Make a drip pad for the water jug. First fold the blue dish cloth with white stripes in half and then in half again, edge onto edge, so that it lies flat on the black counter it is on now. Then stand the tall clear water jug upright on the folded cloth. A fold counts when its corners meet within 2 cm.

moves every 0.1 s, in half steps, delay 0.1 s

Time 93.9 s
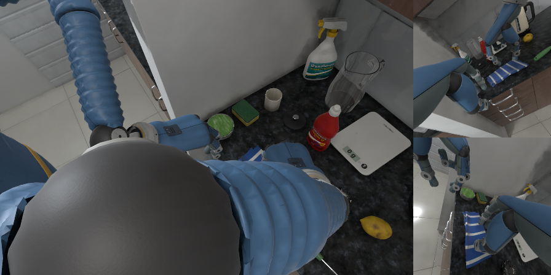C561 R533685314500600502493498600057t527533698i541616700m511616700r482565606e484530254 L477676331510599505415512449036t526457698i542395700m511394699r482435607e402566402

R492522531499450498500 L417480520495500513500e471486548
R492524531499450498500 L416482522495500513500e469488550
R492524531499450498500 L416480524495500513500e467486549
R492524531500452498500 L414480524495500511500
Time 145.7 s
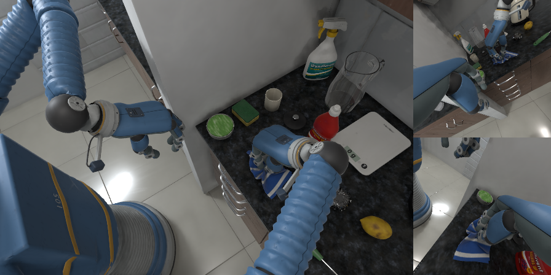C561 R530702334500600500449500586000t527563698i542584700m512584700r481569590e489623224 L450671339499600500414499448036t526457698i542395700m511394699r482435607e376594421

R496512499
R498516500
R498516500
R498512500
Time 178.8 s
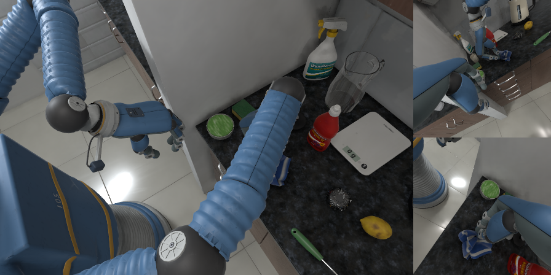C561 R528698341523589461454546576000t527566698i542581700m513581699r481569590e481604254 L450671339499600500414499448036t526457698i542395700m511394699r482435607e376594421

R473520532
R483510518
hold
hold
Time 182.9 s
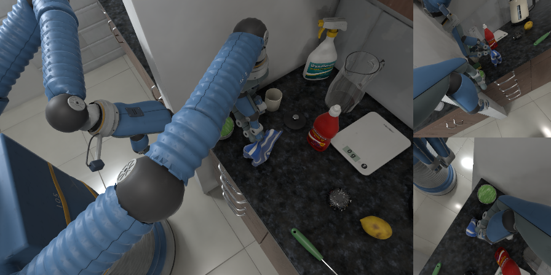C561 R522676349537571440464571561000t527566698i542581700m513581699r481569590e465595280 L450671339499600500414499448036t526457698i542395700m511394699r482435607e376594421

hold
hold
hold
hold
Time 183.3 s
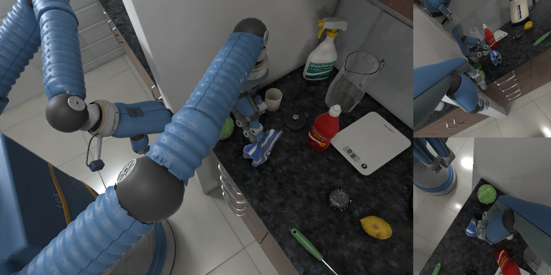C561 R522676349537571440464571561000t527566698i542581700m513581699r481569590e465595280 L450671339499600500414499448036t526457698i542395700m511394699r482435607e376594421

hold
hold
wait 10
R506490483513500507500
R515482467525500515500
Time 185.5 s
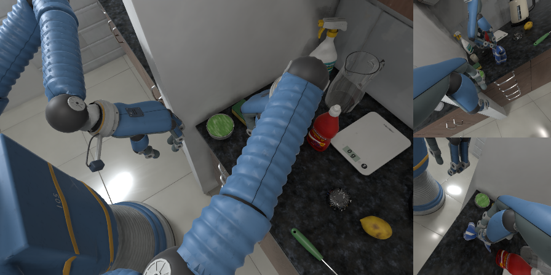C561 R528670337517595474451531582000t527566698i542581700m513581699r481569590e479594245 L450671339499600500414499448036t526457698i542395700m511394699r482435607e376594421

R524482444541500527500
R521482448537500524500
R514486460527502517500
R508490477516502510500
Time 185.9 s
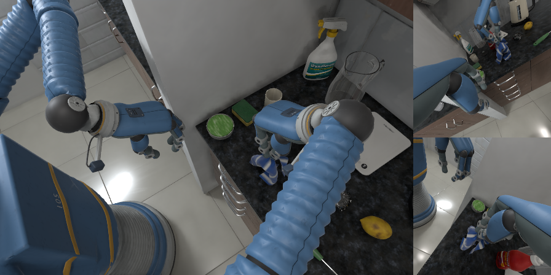C561 R532668330504600496448505585000t527566698i542581700m513581699r481569590e484602227 L450671339499600500414499448036t526457698i542395700m511394699r482435607e376594421

hold
R496496499500500502500
hold
hold
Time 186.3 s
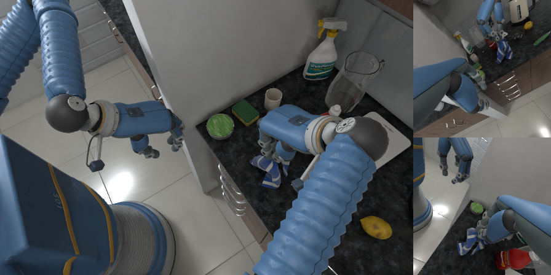C561 R532668328500600501449499586000t527566698i542581700m513581699r481569590e485605222 L450671339499600500414499448036t526457698i542395700m511394699r482435607e376594421

hold
hold
hold
hold
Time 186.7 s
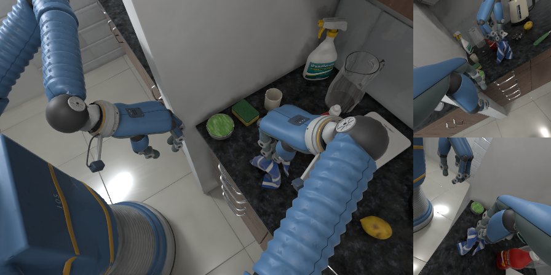C561 R532668328500600500449500586000t527566698i542581700m513581699r481569590e485605223 L450671339499600500414499448036t526457698i542395700m511394699r482435607e376594421

hold
hold
hold
hold
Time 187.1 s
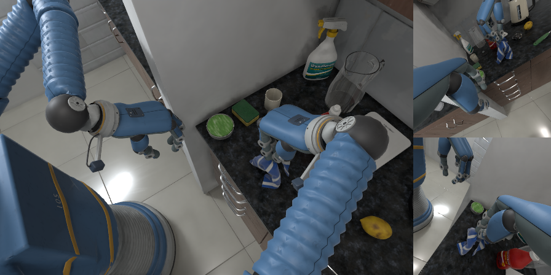C561 R532668328500600500449500586000t527566698i542581700m513581699r481569590e485605223 L450671339499600500414499448036t526457698i542395700m511394699r482435607e376594421

hold
hold
hold
hold
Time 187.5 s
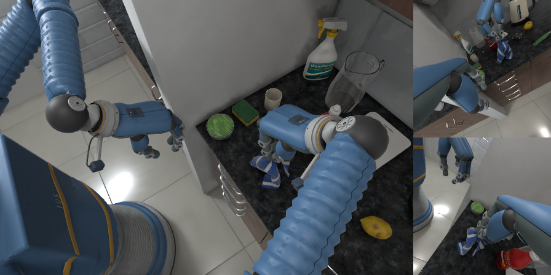C561 R532668328500600500449500586000t527567698i542580700m513581699r481569590e485605223 L450671339499600500414499448036t526457698i542395700m511394699r482435607e376594421

hold
hold
hold
hold
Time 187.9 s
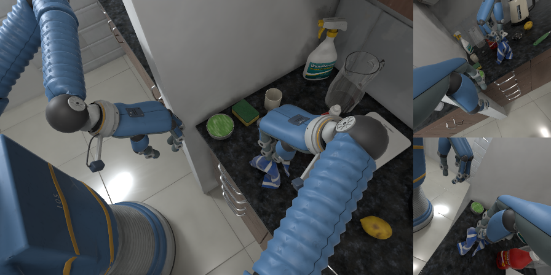C561 R532668328500600500449500586000t527567698i542580700m513581699r481569590e485605223 L450671339499600500414499448036t526457698i542395700m511394699r482435607e376594421

hold
hold
hold
hold
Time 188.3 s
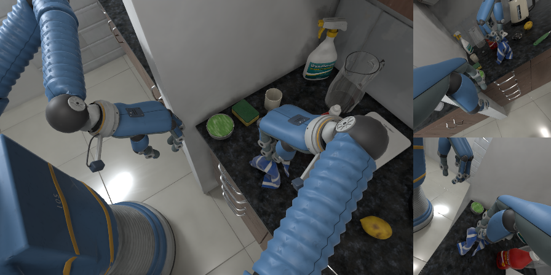C561 R532668328500600500449500586000t527567698i542580700m513581699r481569590e485605223 L450671339499600500414499448036t526457698i542395700m511394699r482435607e376594421

hold
hold
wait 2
R498476500
R501454496
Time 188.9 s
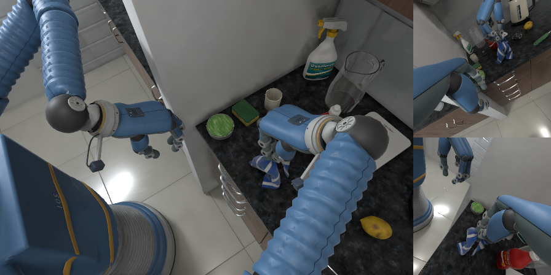C561 R532668328500600500449500586000t527567698i542580700m513581699r481569590e485605223 L450671339499600500414499448036t526457698i542395700m511394699r482435607e376594421

R501434496
R501426494
R498426493
R500426494
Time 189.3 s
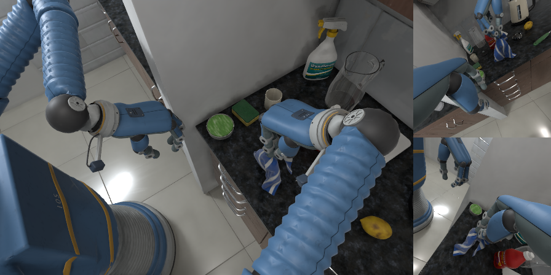C561 R533660328500600500449500586000t527567698i542580700m513581699r481569590e484601224 L450671339499600500414499448036t526457698i542395700m511394699r482435607e376594421

R497426495
R497428495
R497446497
hold
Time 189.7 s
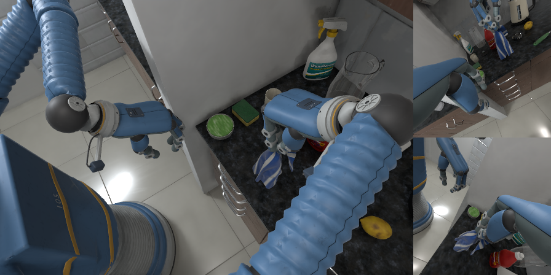C561 R533649327500600501449500586000t527567698i542580700m513581699r481569590e482597227 L450671339499600500414499448036t526457698i542395700m511394699r482435607e376594421

R496488499
hold
hold
hold
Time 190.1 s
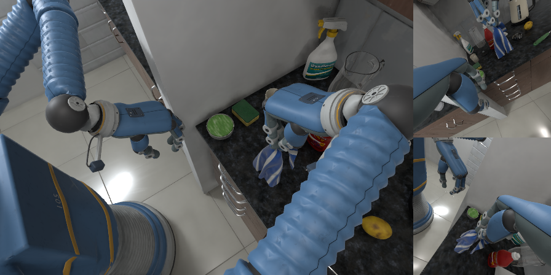C561 R533645326500600500449500586000t527567698i542580700m513581699r481569590e482595228 L450671339499600500414499448036t526457698i542395700m511394699r482435607e376594421

hold
hold
hold
hold
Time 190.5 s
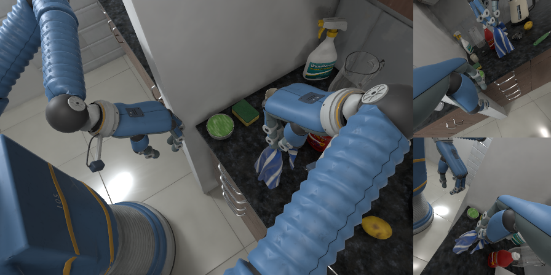C561 R533645326500600500449500586000t527567698i542580700m513581699r481569590e481595228 L450671339499600500414499448036t526457698i542395700m511394699r482435607e376594421

hold
hold
hold
hold
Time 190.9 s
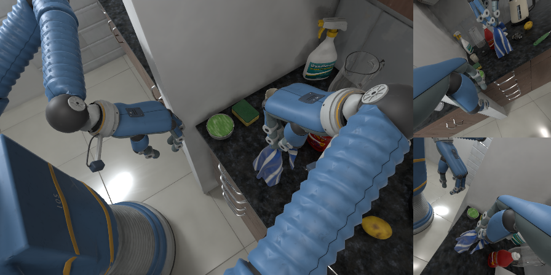C561 R533645326500600500449500586000t527567698i542580700m513581699r481569590e481595228 L450671339499600500414499448036t526457698i542395700m511394699r482435607e376594421

hold
hold
hold
hold
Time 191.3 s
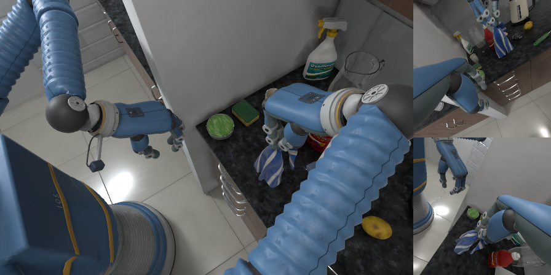C561 R533645326500600500449500586000t527567698i542580700m513581699r481569590e481595228 L450671339499600500414499448036t526457698i542395700m511394699r482435607e376594421

R494496499
hold
hold
hold
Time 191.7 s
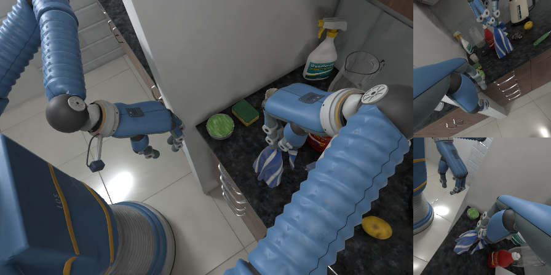C561 R533645326500600500449500586000t527567698i542580700m513581699r481569590e481595228 L450671339499600500414499448036t526457698i542395700m511394699r482435607e376594421

hold
hold
hold
hold
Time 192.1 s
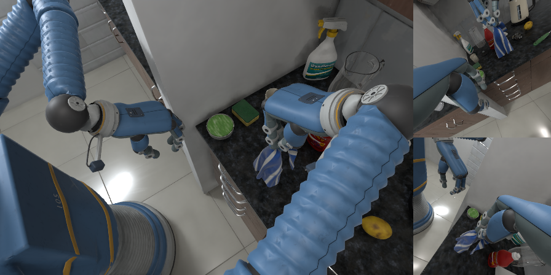C561 R533645326500600500449500586000t527567698i542580700m513581699r481569590e481595227 L450671339499600500414499448036t526457698i542395700m511394699r482435607e376594421

hold
hold
hold
hold
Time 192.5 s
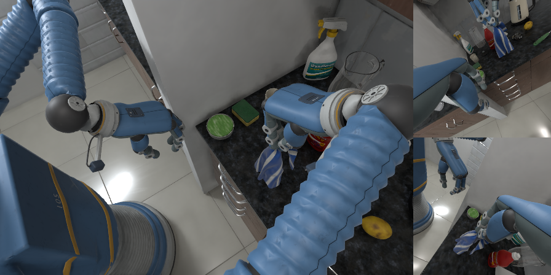C561 R533645326500600500449500586000t527567698i542580700m513581699r481569590e481595227 L450671339499600500414499448036t526457698i542395700m511394699r482435607e376594421

hold
hold
hold
hold
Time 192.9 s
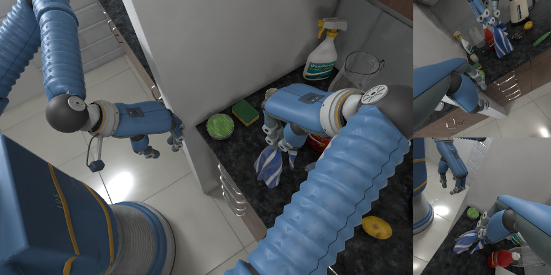C561 R533645326500600500449500586000t527567698i542580700m513581699r481569590e481595227 L450671339499600500414499448036t526457698i542395700m511394699r482435607e376594421

hold
hold
hold
hold
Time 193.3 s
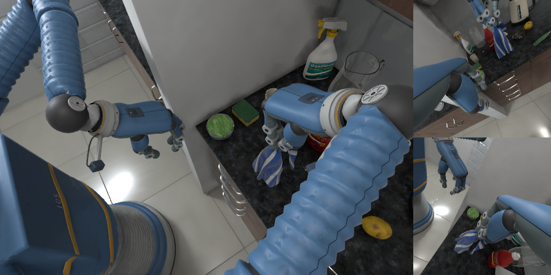C561 R533645326500600500449500586000t527567698i542580700m513581699r481569590e481595227 L450671339499600500414499448036t526457698i542395700m511394699r482435607e376594421

hold
R498498508500516500500e504512499 L512494501494492490500t500505500i500495500m500495500
R503498513500532500500 L527492501491484479500
R506498518500546500500 L539490500486478472500t500504500
R505496520502550499500 L542490496485476469500
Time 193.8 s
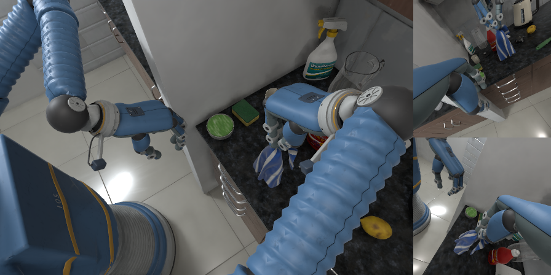C561 R534646327500600499457501590000t527567698i542580700m513581699r481569590e482595226 L453670339505600497417502444045t526461698i542390700m511390699r482435607e376595422

R503494519502552499500 L544490497484476467500
R501494519502552499500 L544490497484476467500
R504494517502552499500 L546490499484476467500
R503496519502552499500 L544492497485474467500e524530494
